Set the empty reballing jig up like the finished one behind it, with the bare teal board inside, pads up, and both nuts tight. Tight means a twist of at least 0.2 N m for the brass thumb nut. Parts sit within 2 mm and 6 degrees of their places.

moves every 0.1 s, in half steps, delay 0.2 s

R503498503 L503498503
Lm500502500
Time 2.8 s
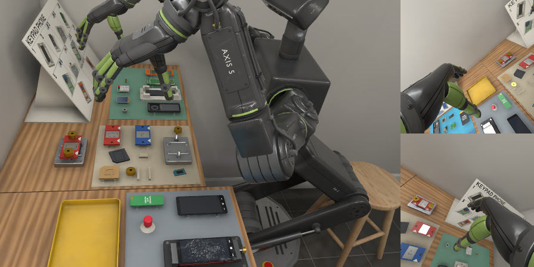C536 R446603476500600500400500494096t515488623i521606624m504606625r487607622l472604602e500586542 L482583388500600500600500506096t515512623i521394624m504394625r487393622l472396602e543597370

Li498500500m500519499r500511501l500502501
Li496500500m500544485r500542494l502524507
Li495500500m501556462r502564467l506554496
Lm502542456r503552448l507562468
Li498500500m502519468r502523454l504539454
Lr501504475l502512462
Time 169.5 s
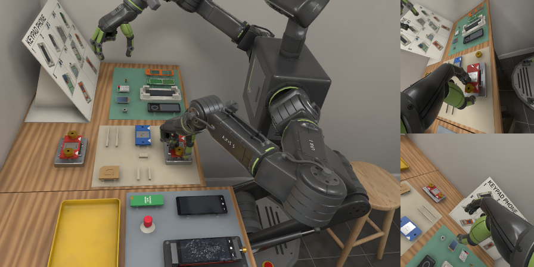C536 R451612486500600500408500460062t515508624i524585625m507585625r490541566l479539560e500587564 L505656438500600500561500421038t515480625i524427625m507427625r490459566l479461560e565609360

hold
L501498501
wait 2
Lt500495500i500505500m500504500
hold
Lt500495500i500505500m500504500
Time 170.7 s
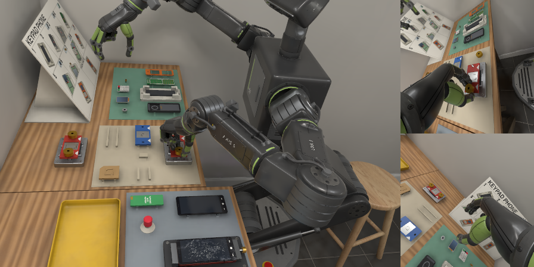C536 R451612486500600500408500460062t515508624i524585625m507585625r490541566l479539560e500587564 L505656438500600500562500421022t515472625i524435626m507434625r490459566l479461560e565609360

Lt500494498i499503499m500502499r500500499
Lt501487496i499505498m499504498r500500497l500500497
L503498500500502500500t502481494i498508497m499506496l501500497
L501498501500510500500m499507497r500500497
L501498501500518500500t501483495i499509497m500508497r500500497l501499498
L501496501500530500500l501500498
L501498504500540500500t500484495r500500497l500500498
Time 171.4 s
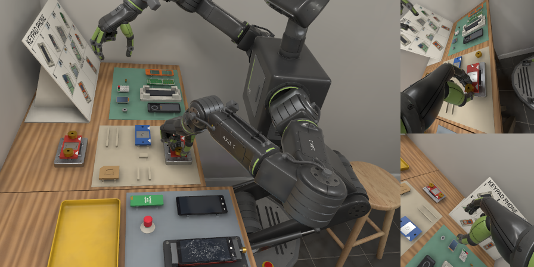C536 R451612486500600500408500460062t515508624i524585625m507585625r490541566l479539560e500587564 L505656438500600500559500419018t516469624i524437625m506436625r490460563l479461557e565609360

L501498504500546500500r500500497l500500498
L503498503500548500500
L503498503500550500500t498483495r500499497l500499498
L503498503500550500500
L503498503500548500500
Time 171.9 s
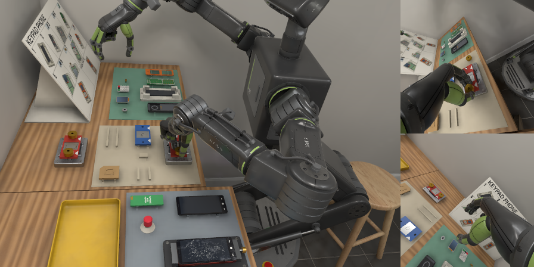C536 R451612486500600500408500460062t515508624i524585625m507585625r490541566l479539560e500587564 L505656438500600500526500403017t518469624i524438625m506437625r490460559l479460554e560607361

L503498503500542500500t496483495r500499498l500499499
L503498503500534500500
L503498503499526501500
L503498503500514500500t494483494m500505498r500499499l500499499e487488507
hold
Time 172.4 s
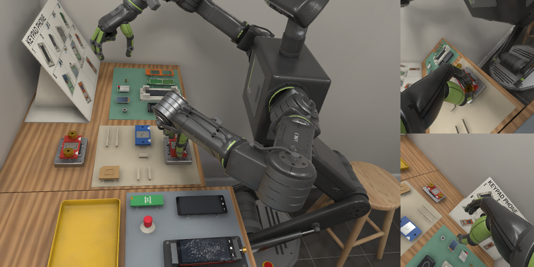C536 R451612486500600500408500460062t515508624i524585625m507585625r490541566l479539560e500587564 L505656438500600500486500401017t519469625i524438625m506438625r490458557l478459552e552605364

L500498503t492483494i498507498
hold
hold
Lt493475490i498511496m500510496
L500498503499502501500t494471487i498514495m500512494
L500496503499508501500t494470487
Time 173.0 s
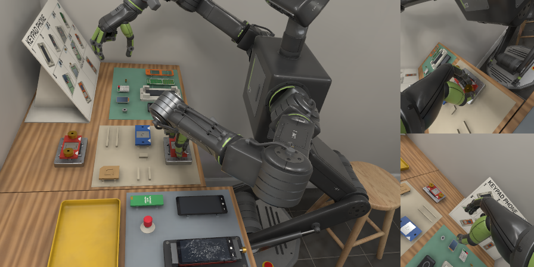C536 R451612486500600500408500460062t515508624i524585625m507585625r490541566l479539560e500587565 L505656438500600500479500402016t519469624i524438625m505438625r490457556l478458551e550603365

L498496504500514500500t493471487
L498496504500520500500m501513495
L501496504499522501500
L501496504500524500500
L501498504500522500500
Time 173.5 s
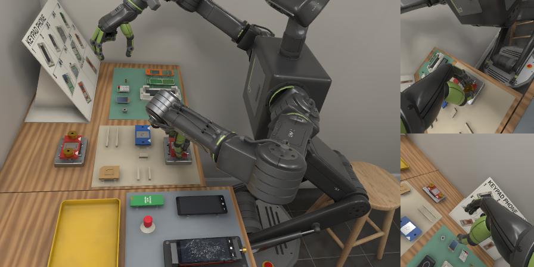C536 R451612486500600500408500460062t515508624i524585625m507585625r490541566l479539560e500587565 L505656438501600500470500405014t519468624i524439625m505438624r490457556l478458551e548603366

L501498504500514500500t491471487i497512496
hold
hold
L501498504499508501500
L500498503499514501500
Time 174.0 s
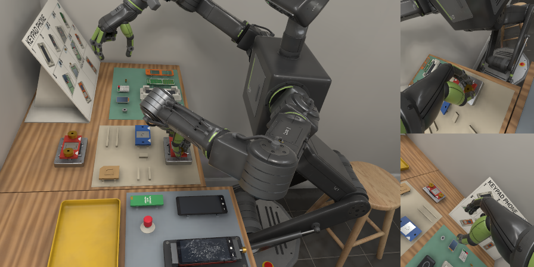C536 R451612486500600500408500460062t515508624i524585625m507585625r490541566l479539560e500587565 L505656438501600500457500410015t519468624i524440625m506438625r490457556l478458551e544602367

L500498503500516500500t490471487
L500498506500516500500
L500498506500512500500
Lt488471487
L501498504
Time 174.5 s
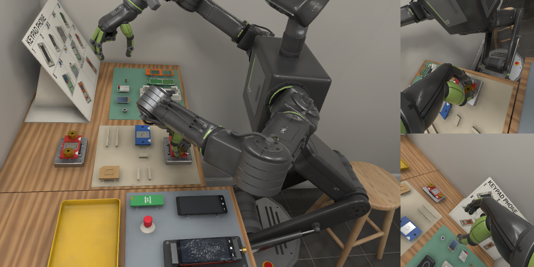C536 R451612486500600500408500460062t515508624i524585625m507585625r490541566l479539560e500587565 L505656438501600500447500415015t519469624i524439625m506438625r490457556l478458551e542602369

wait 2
Lt501471488m500512494
Lt500478492i498509497m500509496
Lt500492498i499503499m500503499
Lt500501500i500499500m500499500
Lt500503500i500497500m500497500
L501498501499500501500t499504499i500495500m500495500
L501498501t502511500i500487500m500487500r500500503l500502503
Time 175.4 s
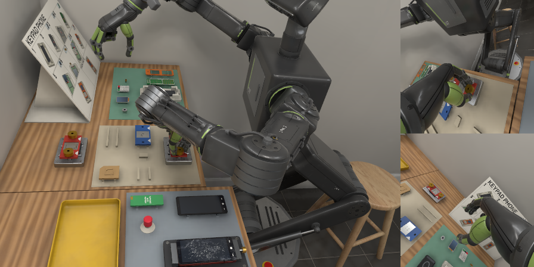C536 R451612486500600500408500460062t515508624i524585625m507585625r490541566l479539560e500587565 L505656439501600500446500416018t509471624i524438625m506438625r490457556l478458551e541602369

Lt505510500i500489500m500489500r500501504l500501503
Lt505506501i500493500m500494500r500502507l501502506
Lr500501504l500501503
Lt502499500r500500504l501502504
Lr500500502l501501503
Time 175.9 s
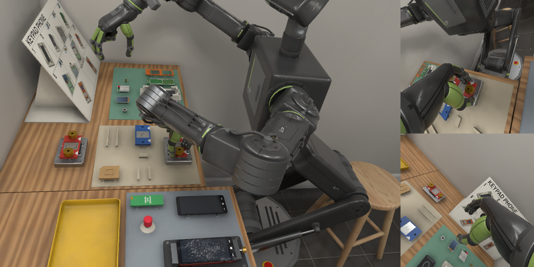C536 R451612486500600500408500460062t515508624i524585625m507585625r490541566l479539560e500587564 L505656439500600499446500416041t513482624i524426625m506425625r490459560l478459554e541602369

Lr500500502
Lr500500502
Lr500500502l500500501
Lr500501501
L501496501r500501501
L501490501
L501482501
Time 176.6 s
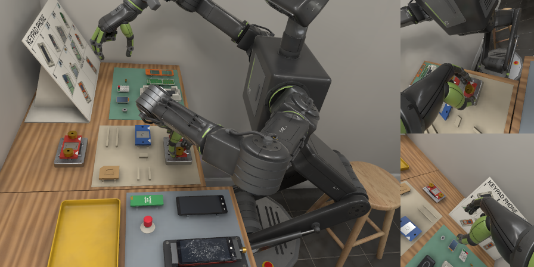C536 R451612486500600500408500460062t515508624i524585625m507585625r490541566l479539560e500587564 L505656439500600499446500416040t515480624i524425625m506426625r490459566l479461559e541602369

L503476503500496500500
L501474507500490500500e508486500
L501474518500480500500
L501478530500470500500
L500484535500466500500
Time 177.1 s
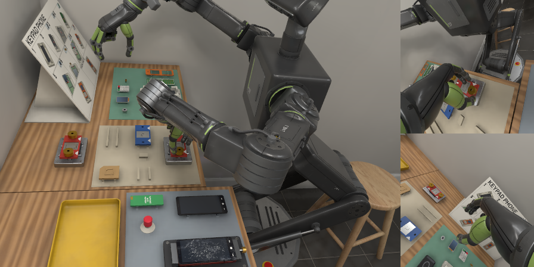C536 R451612486500600500408500460062t515508624i524585625m507585625r490541566l479539560e500587564 L505652439500600500449500414040t515480624i524425625m506426625r490460566l479461559e542600369

L499492537500466500500
L498496535500466500500
L498498532501466501500
L499498531500466503500e507484502
L502498531499466501500t500499500
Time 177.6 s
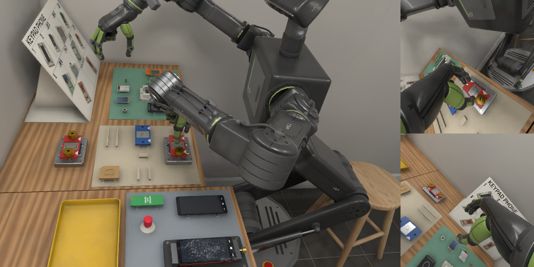C536 R451612486500600500408500460062t515508624i524585625m507585625r490541566l479539560e500587564 L504649448501600499477500403040t515481624i524425625m506426625r490460566l479461559e543598369

L500500533500466500500t501495500i499503500m500502500r500500499l500500499
L498502532501466501500t500499500i499500500m500500501r499500500l500499500
L498502532501466501500t500501500i499500500r499500500
L499500534500466500500i500499500m500499500r500500501l500500501e495466515
L499500534500466500500
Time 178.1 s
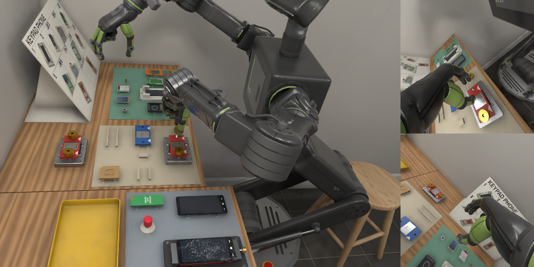C536 R451612486500600500408500460062t515508624i524585625m507585625r490541566l479539560e500587564 L503649456500600499509499400036t515478624i523427625m506427625r490460566l479461559e544594370

L500502535499466501500t500499500m500501499
L500504535499466501500t500499500i500501500m500501500e485462528
L500506535500468500500i501500500m500500501e479472528
L499514537500470500500t500495500i500503500m500502500r500500499l500500499e471480533
L499522537501472501500t500500501i500501500m500501500e464486534
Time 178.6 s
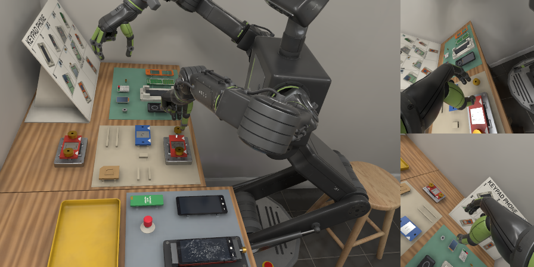C536 R451612486500600500408500460062t515508624i524585625m507585625r490541566l479539560e500587564 L503650465500600499540499409038t515479624i523426625m506427625r490460567l479461560e541584376

L501530527501476501500
L502532514501482501500t500502500
L504534507l500500501
L503532503
L501526501
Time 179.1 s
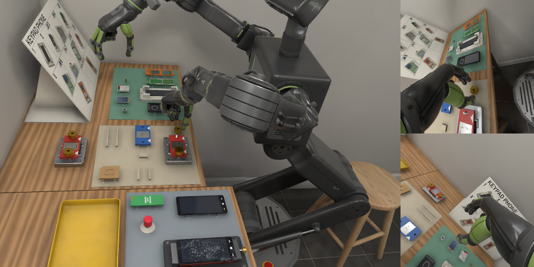C536 R451612486500600500408500460062t515508624i524585625m507585625r490541566l479539560e500587564 L502657472500600499561499420036t515479625i524428625m506428625r490460566l479461559e533580384

L500518500
hold
hold
hold
hold
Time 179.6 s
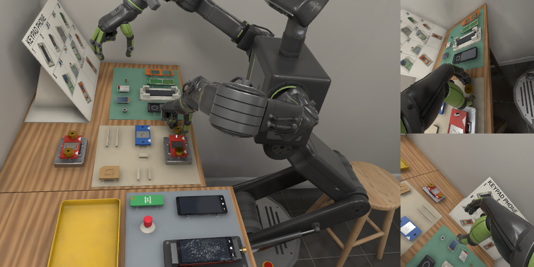C536 R451612486500600500408500460062t515508624i524585625m507585625r490541566l479539560e500587564 L502664473500600500561500421036t515479624i524428625m506428625r490460566l478461560e529584385

hold
L501500499
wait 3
Lt500497500i500501500m500502500
L501498501t501490498i500505499m500505498r500499498l501500498
Lt501484497i499508499m500508498r500500497
Lt501484496i499509498m500508498l501500497
Lt501489497i499506499m500506499r500500497l501500497
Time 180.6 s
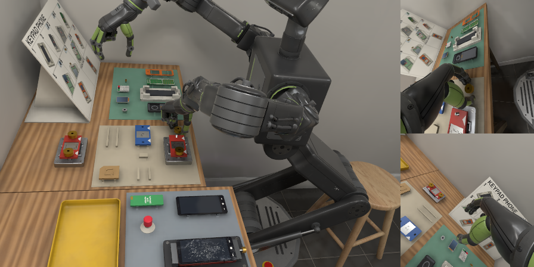C536 R451612486500600500408500460062t515508624i524585625m507585625r490541566l479539560e500587564 L502664472500600500561500421032t515476624i524428625m506430625r490460565l479461560e529584384

Lt500490498i500506499m500506499r500500497
Lm500506498l500500498
Lt500490497i499506499m500507498r500500497l500500498
Lt501488497i499507499m499508498l500500498
L503496500t501488496r500499497l500499498
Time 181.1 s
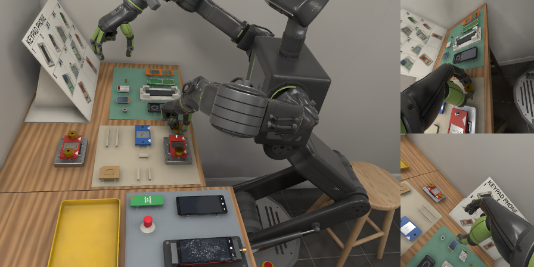C536 R451612486500600500408500460062t515508624i524585625m507585625r490541566l479539560e500587564 L502663472500600500561500421018t516468623i524434625m506434624r490460561l479461555e529584384

L503494500t501487496l500499498
L501492501
L500490503t501486496i499508498m500508498r500499499l500499498
L501488501
L503486500
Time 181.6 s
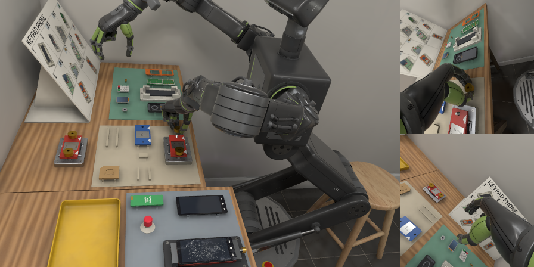C536 R451612486500600500408500460062t515508624i524585625m507585625r490541566l479539560e500587564 L502663472500600500561500421017t516468623i524435625m505435625r490459557l479460552e530584384

L503486500i499507498r499499499l500499499e508486503
L501488501
hold
hold
hold
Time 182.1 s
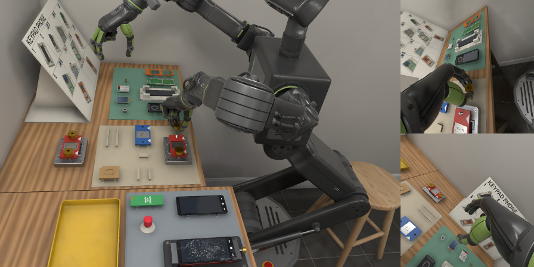C536 R451612486500600500408500460062t515508624i524585625m507585625r490541566l479539560e500587564 L502660472500600500561500421017t516468623i524435625m505436625r490458556l478458551e532581385

L501492499
L501484499
L500478500
L501474499
L500472489
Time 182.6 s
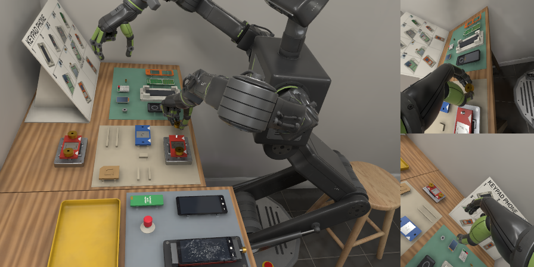C536 R451612486500600500408500460062t515508624i524585625m507585625r490541566l479539560e500587564 L502658472500600500561500421017t516468623i524435625m505436625r490458556l478458551e533581384

L501474477
L499484470
L500494467501500501500
L500496467501500504500e527540461
L501496469501500504500
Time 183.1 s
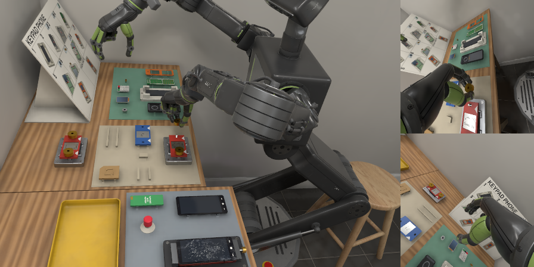C536 R451612486500600500408500460062t515508624i524585625m507585625r490541566l479539560e500587564 L502653467500600500561500421017t516468623i524435625m505436625r490458556l478458551e539581379

L502498470t500486496m501508496r500499500
L505500473500500503500
L503502480
L502502487e513524485
L502502493
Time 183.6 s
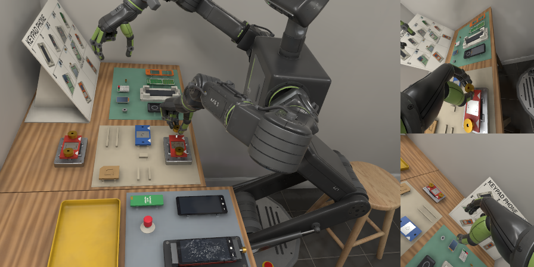C536 R451612486500600500408500460062t515508624i524585625m507585625r490541566l479539560e500587564 L502652459497600501561503421017t516468624i524436625m506436625r490457556l478458550e547590370

L501500499500498500500
hold
hold
hold
hold
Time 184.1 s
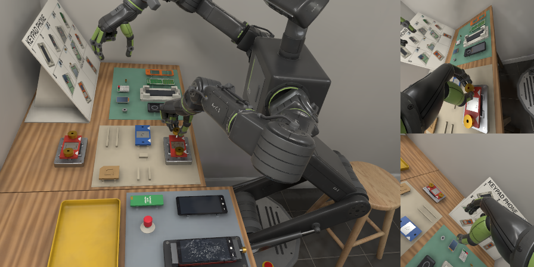C536 R451612486500600500408500460062t515508624i524585625m507585625r490541566l479539560e500587564 L502653457496600501562503422017t515468624i524436625m507436625r490457556l478458550e549593368

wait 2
L501500501t502485495
L501502501
L501502501
L501502501
hold
L503500500
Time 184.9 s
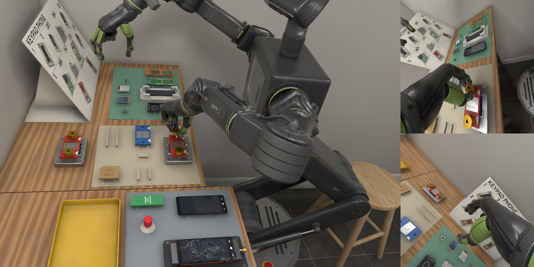C536 R451612486500600500408500460062t515508624i524585625m507585625r490541566l479539560e500587564 L502654457496600501562503421017t516468624i524436625m507436624r490457556l478458550e549593368

L503500500
hold
hold
hold
L503498503
L501500504
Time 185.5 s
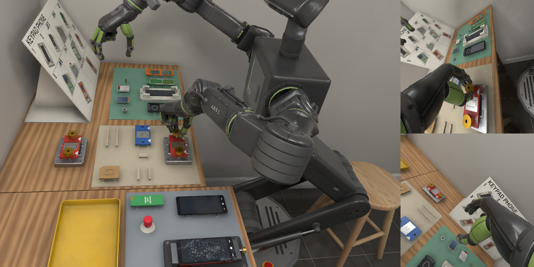C536 R451612486500600500408500460062t515508624i524585625m507585625r490541566l479539560e500587564 L502654456496600501562503422017t517468624i524436625m507436624r490457556l478458550e549594368

L501500504
L503500503
L504502502
hold
L503500503
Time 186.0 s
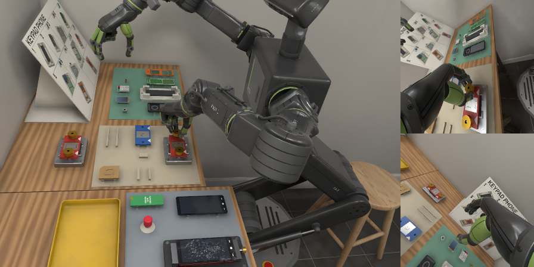C536 R451612486500600500408500460062t515508624i524585625m507585625r490541566l479539560e500587564 L502655457496600501562503422017t517468624i524436625m507436624r490457556l478458550e548593369

hold
hold
L503500503500508500500
L503500503500516500500
L501498501500524500500
L500498503500530500500
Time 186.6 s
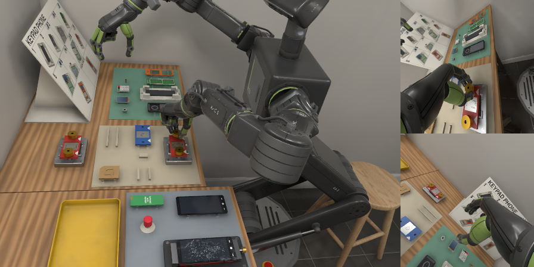C536 R451612486500600500408500460062t515508624i524585625m507585625r490541566l479539560e500587564 L502655457496600501560503420017t516468624i524436625m507436625r490457556l478458550e548594368

L500498503500534500500e493508498
L501498501500538500500
L501500501500538500500
L501500501500538500500
L501500501500538500500
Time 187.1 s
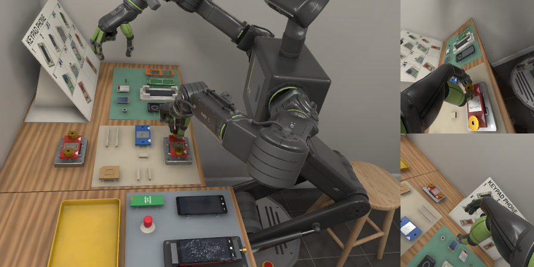C536 R451612486500600500408500460062t515508624i524585625m507585625r490541566l479539560e500587564 L502655457497600502535503406017t517468624i524436625m507436624r490457556l478458550e546596368

L501500501500538500500
L501500501500538500500e476504509
L501500501500538500500
L501500501500538500500
L501500501500538500500
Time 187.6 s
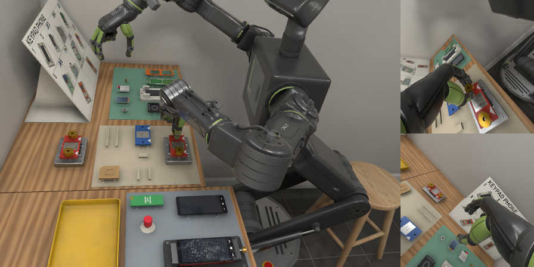C536 R451612486500600500408500460062t515508624i524585625m507585625r490541566l479539560e500587564 L502655457498600503500503400017t517468624i524436625m507436624r490457556l478458550e541600370

L501500501500538500500
L501500501500538500500
L501500501500538500500e471498522
L503500500499536499500
L503500500497538500500
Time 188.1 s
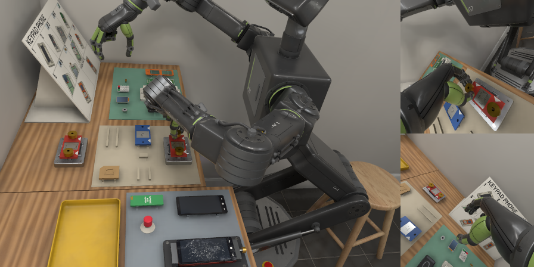C536 R451612486500600500408500460062t515508624i524585625m507585625r490541566l479539560e500586564 L501655457500600504464504407017t517468624i524436625m507436624r490457556l478458550e533602374

L503500500499538501500
L503500500500538500500
L503500500499538499500
L503500500499538499500e471496527
L503500500500538500500
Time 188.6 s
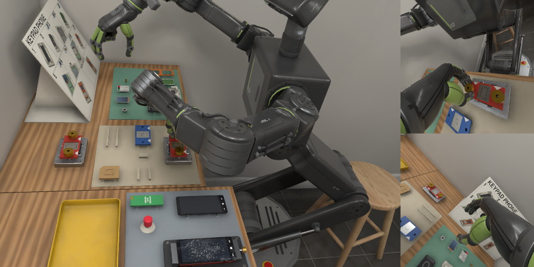C536 R451612486500600500408500460062t515508624i524585625m507585625r490541566l479539560e500587564 L501655457501600504434504425017t516468624i524436625m507436624r490457556l478458550e525602380

L503500500499538501500
L503500500499538501500
L503500500497538500500
L503500500499538499500e476496530
L503500500500538500500
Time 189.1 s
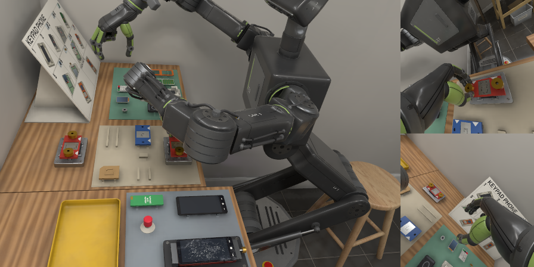C536 R451612486500600500408500460062t515508624i524585625m507585625r490541566l479539560e500586564 L501655457503600504412504453017t516468624i524436625m507436624r490457556l478458550e518602387

L503500500499538501500
L503500500499538501500
L503500500499538501500
L503500500497536500500e485496528
L503500500497538500500t500485495m500507498
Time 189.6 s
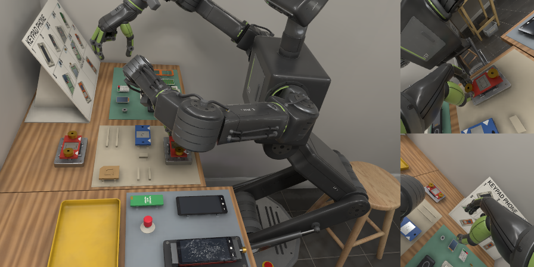C536 R451612486500600500408500460062t515508624i524585625m507585625r490541566l479539560e500586564 L501656457504600502401504488017t517468624i524436625m507436624r490457556l478458550e512602395

L503500500500538500500
L501500499500536500500
L501500499499538501500e489486527
L501500499499538501500e492470529
L501500499499538501500e496468528
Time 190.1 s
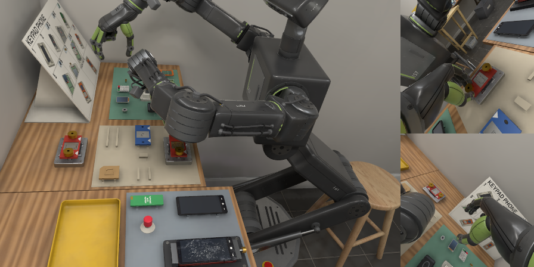C536 R451612486500600500408500460062t515508624i524585625m507585625r490541566l479539560e501587564 L501656458505600501403505523017t517469624i524436625m507436625r490457556l478458550e508602402

L501500499499538501500e496468528
L501498499500538500500
L501498499500536500500e498476524
L501500499499538501500e502470526
L501500499499538501500
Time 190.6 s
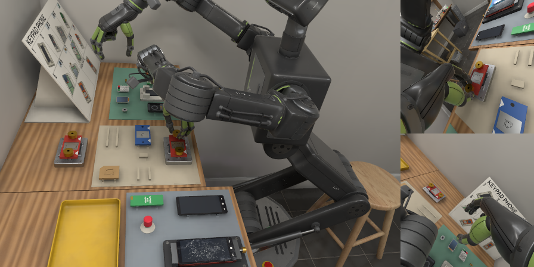C536 R451612486500600500408500460062t515508624i524585625m507585625r490541566l479539560e500586564 L501655458505600499417504556017t516468624i524436625m507436625r490457556l478458550e507595409

L501498499500538500500e500492514
L501498499500536500500
L501500499500534500500e502482514
L501500499500532500500e507472516
L503500500499526501500
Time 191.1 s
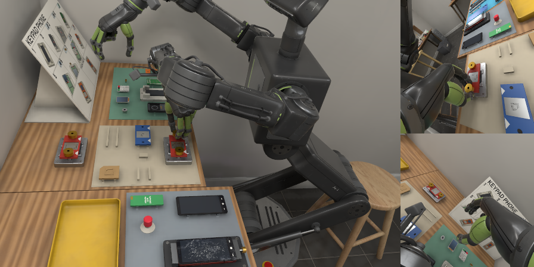C536 R451612486500600500408500460062t515508624i524585625m507585625r490541566l479539560e500587564 L502655458504600497442505582017t516468624i524436625m507436625r490457556l478458550e507590414

L503500500499518501500
L501500499500510500500
hold
hold
Lt500488496i499504499m500505497
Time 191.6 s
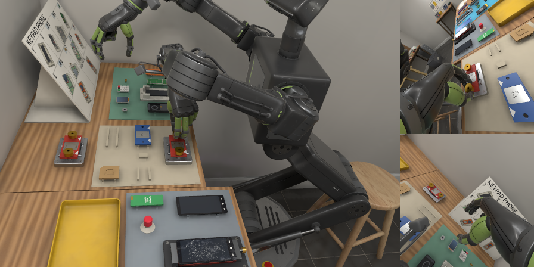C536 R451612486500600500408500460062t515508624i524585625m507585625r490541566l479539560e500587564 L502656458504600496461505592017t516468624i524436625m507436625r490457556l478458550e508587416

Lt500496499i500501500m500502499
Lt500501500i500499500m500499500
Lt500503500i500497500m500497500
Lt500505500i500495500m500495500
Lt500510500i500491500m500491500r500502503l500501503
L503498500t499509500i500493500r500503504
Lt499505500r500502507l501502506
Lm500499500l501501503
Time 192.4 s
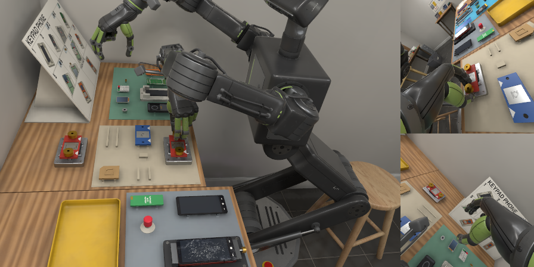C536 R451612486500600500408500460062t515508624i524585625m507585625r490541566l479539560e500587564 L502656457504600496461505592029t516474624i524431625m507431625r490457557l478459551e508587416

Lr500500504l500500502
L503498500501498501500l500500502
L504498499504490504500r500500502
L504498496507480507500r500500502
L503498497504484504500l500500502
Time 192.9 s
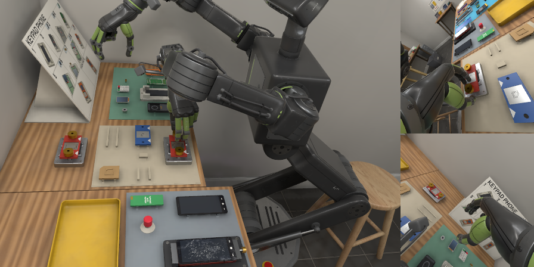C536 R451612486500600500408500460062t515508624i524585625m507585625r490541566l479539560e500587564 L502656458503600497460505592038t515480624i524426625m507426625r490460564l478460556e508587416

hold
hold
Ll501501501
L503500500499498501500
L503500500499484501500e503494500
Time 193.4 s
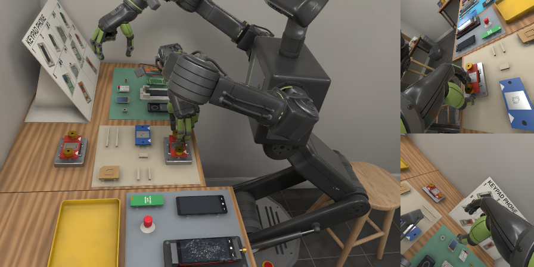C536 R451612486500600500408500460062t515508624i524585625m507585625r490541566l479539560e500587564 L502656457501600500451501587038t515480624i524426625m507426625r490460566l478460559e508587413

L503498500500468500500
L501496499500452500500
L501498499501438501500e505504479
L500498500501426501500
L501498501500420500500e512502469
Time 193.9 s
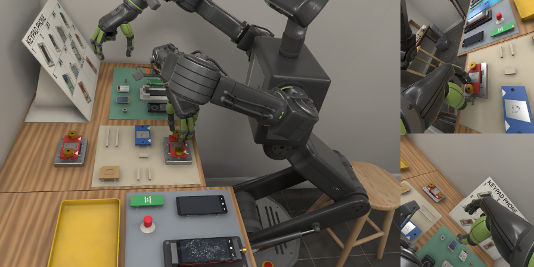C536 R451612486500600500408500460062t515508624i524585625m507585625r490541566l479539560e500587564 L502656457500600499433501574038t515480624i524426625m507426625r490460566l479461560e509587412

L501498501500420500500
L501496501501420501500e521502455
L500498500501420501500
L501498499500418500500e527522439
L503498500500418500500e530536433
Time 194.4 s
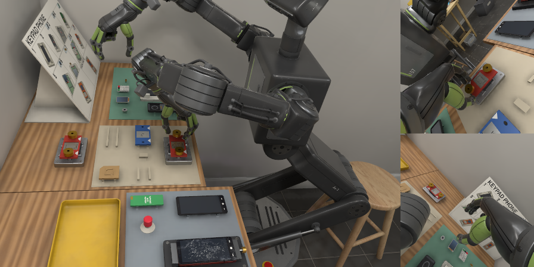C536 R451612486500600500408500460062t515508624i524585625m507585625r490541566l479539560e500587564 L502656458500600499400500510038t515480624i524426625m507426625r490460566l479461560e513588403

L501498501500418500500
L501498501500420500500
L503498500501420501500
L503498500500418503500e555514442
L501498499500418500500
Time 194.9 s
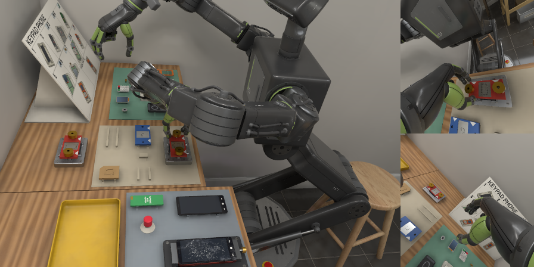C536 R451612486500600500408500460062t515508624i524585625m507585625r490541566l479539560e500587564 L502656457501600499418500443038t515480624i524426625m507426625r490460566l479461560e522593387

L500496500500418500500
L500498503500420500500e558482468
L501498501501418501500e553486472
L501498501500418503500e549490476
L503498503500424500500e536490485
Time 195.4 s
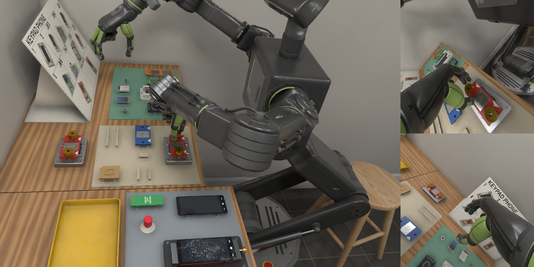C536 R451612486500600500408500460062t515508624i524585625m507585625r490541566l479539560e500587564 L501656457501600499489499401038t515480624i524426625m507426625r490460566l479461560e537593374

L503498503500432500500
L501496501500444500500e513484499
L501496501500458500500e504498499
L501498501500476500500
hold
